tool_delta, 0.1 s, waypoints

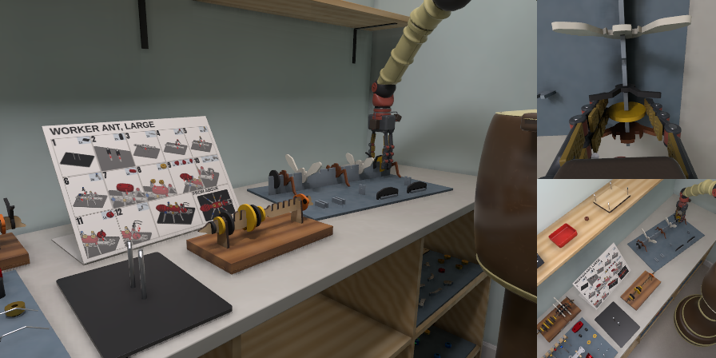R 422 272 1459, 0 100 0, -52 0 85, 58. Base. Camera 338, 0 23 97, 100 0 0

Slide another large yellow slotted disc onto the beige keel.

R500500498500500499495 B500500500
